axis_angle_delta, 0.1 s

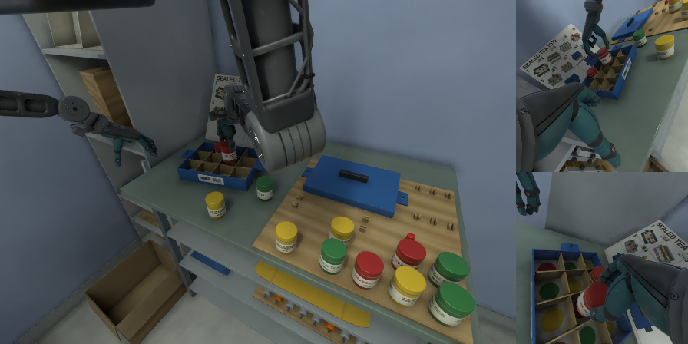R 448 -36 118, 0 0 -100, 75 66 0, 48, tips 15 14 124, 24 76 126, 6 76 125, -10 42 56. L 303 246 114, 0 0 -100, -71 71 0, 96, tips 15 12 123, 21 -106 124, 4 -106 125, -13 -107 122. Base. Camera -242 -350 532, 77 23 -59, 26 -97 -5

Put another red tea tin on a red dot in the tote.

right position: 0.0 -0.1 -1.5; gripper: 3.3; thumb: 0.1 1.5 -0.2; index: -0.1 -0.8 -0.1; middle: 0.0 -0.7 -0.2; ring: 0.0 0.0 0.1
left position: 0.0 0.0 0.0
base: 0.0 0.0 0.0
